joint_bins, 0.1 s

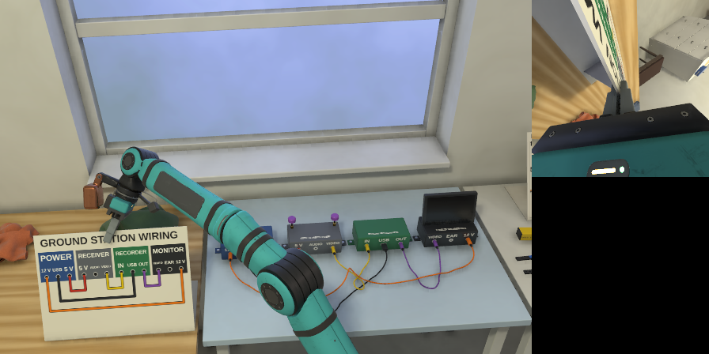R joints -71 35 52 40 92 -38, 230 926 249, -61 20 -77, -76 -41 50, 3. Camera -576 39 1253, 72 36 -59, 42 -91 -3

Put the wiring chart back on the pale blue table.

128 129 123 128 131 131 0
